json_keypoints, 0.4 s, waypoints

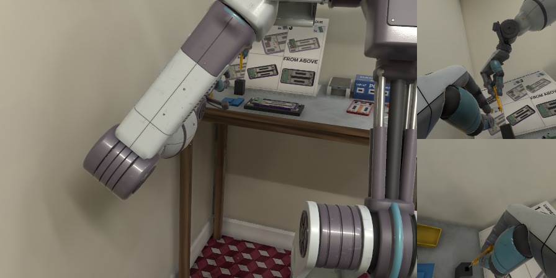R 747 321 979, 4 6 -100, 61 79 7, 0, tips 22 46 153, 24 69 155, 9 56 79. L 608 362 906, 88 -31 -36, -41 -10 -91, 0, tips 22 -45 154, 25 -71 155, 9 -55 93. Base. Camera -817 214 1254, 92 13 -37, 15 -99 3
{"right": {"points": [743.1, 313.6, 1098.4, 741.3, 313.2, 978.0, 753.5, 329.0, 979.5], "thumb": [21.5, 45.9, 152.8], "index": [24.5, 69.2, 154.6], "middle": [8.9, 56.0, 78.7]}, "left": {"points": [502.9, 399.1, 949.5, 604.3, 360.5, 897.3, 612.5, 362.6, 915.4], "thumb": [22.0, -45.3, 153.7], "index": [24.6, -70.9, 155.0], "middle": [8.6, -54.5, 92.6]}, "base": [0.0, 0.0, 0.000]}

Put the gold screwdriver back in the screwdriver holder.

{"right": {"points": [743.0, 313.6, 1093.0, 741.8, 313.3, 972.6, 754.0, 329.1, 974.1], "thumb": [24.6, 63.9, 146.9], "index": [27.7, 52.0, 147.8], "middle": [8.9, 55.3, 78.8]}, "left": {"points": [502.7, 399.1, 949.5, 604.0, 360.4, 897.1, 612.4, 362.6, 915.7], "thumb": [21.8, -45.4, 153.7], "index": [24.4, -70.8, 155.6], "middle": [8.6, -55.1, 92.7]}, "base": [0.0, 0.1, 0.000]}
